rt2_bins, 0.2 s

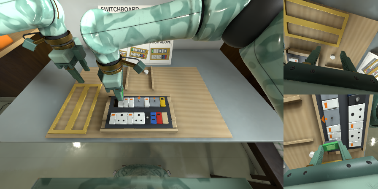R 443 87 895, 0 -1 -100, -100 -8 0, 44. L 512 242 927, 0 0 -100, 100 1 0, 60. Base. Head 0 54. Camera 216 1 1198, 58 0 -81, 0 -100 0

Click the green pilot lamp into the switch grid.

0 120 143 123 128 128 116 174 128 128 128 128 128 128 116 128 128 128 128 128
